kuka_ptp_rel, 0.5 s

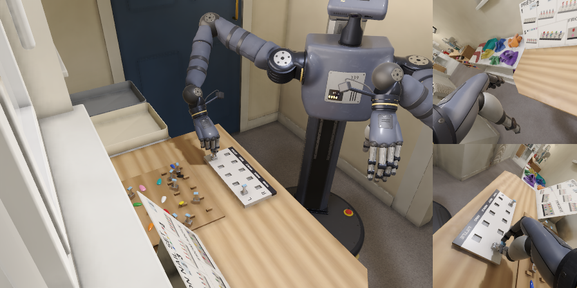R joints 54 123 -88 122 138 -35 -70, 267 -449 63, -2 6 -100, 80 60 2, 0, tips 15 37 124, 16 57 125, 7 45 63, -10 42 56, -22 42 51. L joints 82 15 -55 105 49 -115 66, 526 24 277, 0 0 -100, -100 0 0, 96, tips 15 12 123, 21 -106 124, 4 -106 125, -13 -107 122, -28 -104 102. Torso joints 630. Base. Camera 1306 -228 873, -79 -16 -59, -18 98 -2

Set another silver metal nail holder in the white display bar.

R: PTP_REL {A1 2.10, A2 0.86, A3 -2.89, A4 0.38, A5 1.30, A6 0.99, A7 -3.32}
L: PTP_REL {A1 0.00, A2 0.04, A3 0.05, A4 0.15, A5 0.04, A6 -0.08, A7 0.07}
